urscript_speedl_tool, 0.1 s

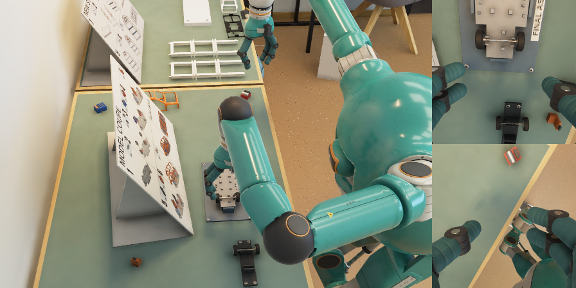R 125 823 1270, 0 100 -1, 83 0 56, 45, tips 0 -32 145, 12 30 146, -12 30 146. L 47 913 846, 0 100 -1, 100 0 9, 76, tips 0 47 146, 12 -46 147, -12 -46 147. Base. Camera 1002, 1 67 74, 100 -1 0

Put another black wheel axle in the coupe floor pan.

speedl(in_tool([0.000, 0.000, 0.000, 0.00, 0.00, 0.00]), a=5) # right
rq_move(164) # right
set_thumb([0.000, 0.000, 0.000]) # right
set_index([0.000, 0.000, 0.000]) # right
set_middle([0.000, 0.000, 0.000]) # right
speedl(in_tool([-0.281, 0.059, 0.011, 0.03, 0.01, 0.09]), a=5) # left
rq_move(100) # left
set_thumb([0.000, 0.000, 0.000]) # left
set_index([0.000, 0.000, 0.000]) # left
set_middle([0.000, 0.000, 0.000]) # left
set_base([0.000, 0.000, 0.00])
